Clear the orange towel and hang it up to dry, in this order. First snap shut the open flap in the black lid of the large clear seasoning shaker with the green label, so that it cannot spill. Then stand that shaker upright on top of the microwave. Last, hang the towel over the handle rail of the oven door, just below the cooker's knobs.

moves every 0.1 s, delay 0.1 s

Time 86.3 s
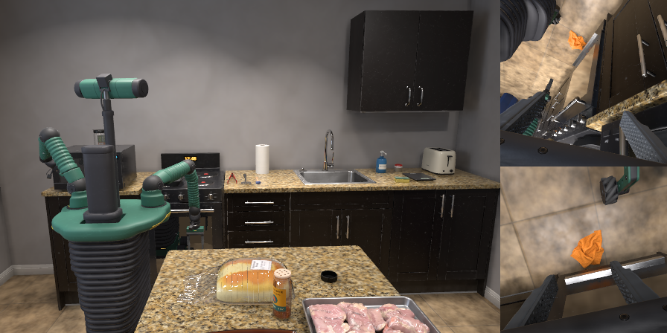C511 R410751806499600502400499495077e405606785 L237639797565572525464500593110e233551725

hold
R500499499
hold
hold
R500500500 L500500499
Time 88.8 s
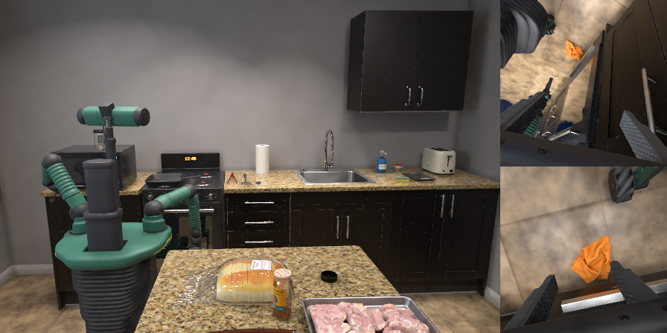C511 R411791805500600500400500495077e405647786 L237677797565572525464500593110e232588725

R500519499e500521500 L501519499e499521500
R500518500e500520500 L501519499e500521501
R500518500e500520500 L500518499e500521501
R500519500e500520500 L500518499e500521501
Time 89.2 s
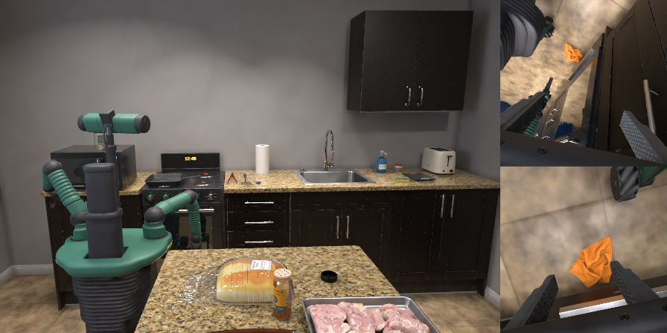C511 R411800805500600500400500495077e405656786 L237686797565572525464500593110e232597725

R500521499e500523500 L500520499e499522501
R500520499e499522500 L500520499e499522501
R500519500e499521500 L500519499e500521501
R500520500e500522500 L500520499e499521501
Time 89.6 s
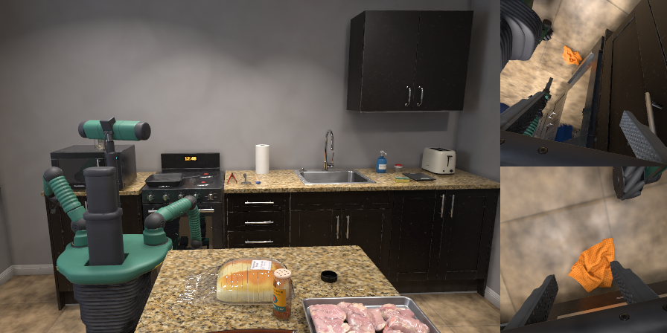C511 R411809805500600500400500495077e405665786 L237695797565572525464500593110e232606725

R500520500e500522500 L501520499e499521501
R500518500e500520500 L500518499e499521500
R500519500e499521500 L500519499e499521501
R500519499e500521500 L500519499e499521501
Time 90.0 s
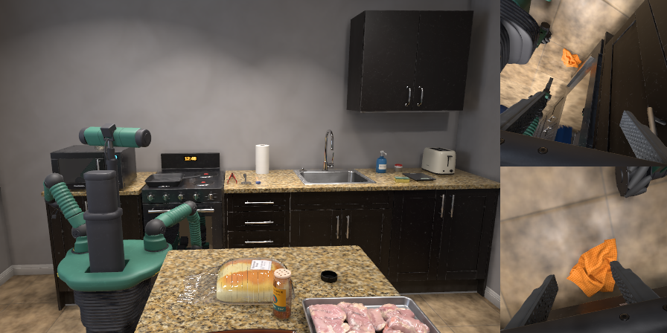C511 R411818805500600500400500495077e405674786 L237704797565572525464500593110e232615725

R500518499e500519500 L501518500e500521501
R500519500e500521500 L500519500e500521501
R500519500e500521500 L500519499e500521501
R500520500e500522500 L500520499e499521500
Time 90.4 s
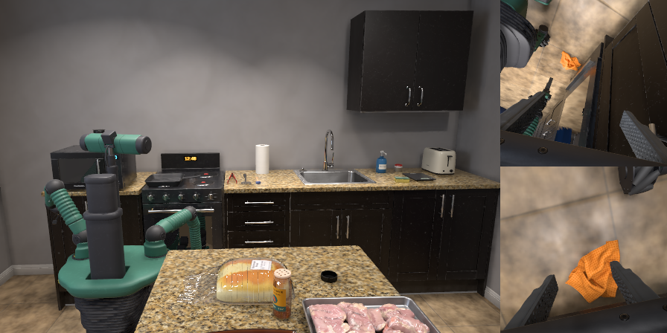C511 R411826805500600500400500495077e405683786 L237712797565572525464500593110e232624725

R500519500e499521500 L500519499e499521500
R500519500e499521500 L500519499e499521501
R500518499e500520500 L500518499e500520501
R500519499e500521500 L500518499e500520501
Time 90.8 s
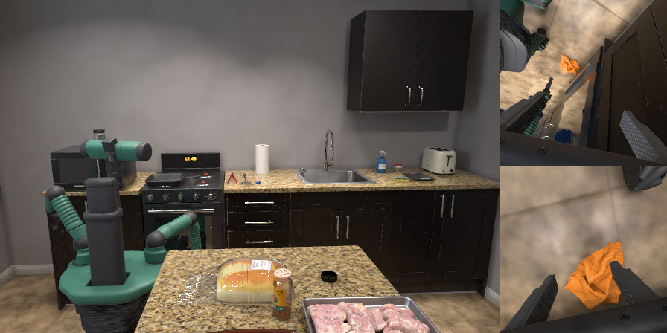C511 R411835805500600500400500495077e405691786 L237721797565572525464500593110e232633725

R500518500e500520500 L500518500e500521500
R500519500e500521500 L500519500e499522500
R500519500e500521500 L500519499e499522500
R501518500e500520500 L501518499e501521500
